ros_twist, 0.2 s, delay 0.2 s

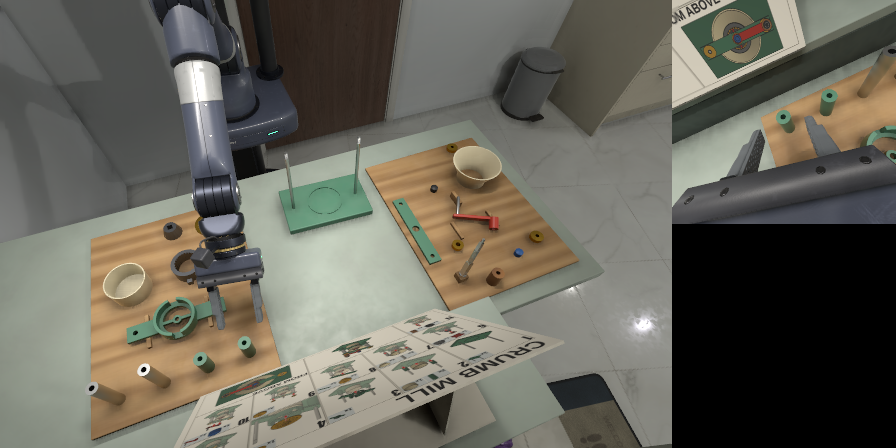R 745 -129 932, 71 -14 -69, -19 -98 0, 58. Base. Camera 1039 -62 1582, -53 22 -82, 38 93 0

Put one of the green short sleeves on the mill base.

twist: {linear: {x: -0.002, y: 0.000, z: 0.002}, angular: {x: 0.00, y: 0.00, z: 0.00}}
gripper: {position: 0.056}
cmd_vel: {linear: {x: 0.000, y: 0.000}, angular: {z: 0.00}}
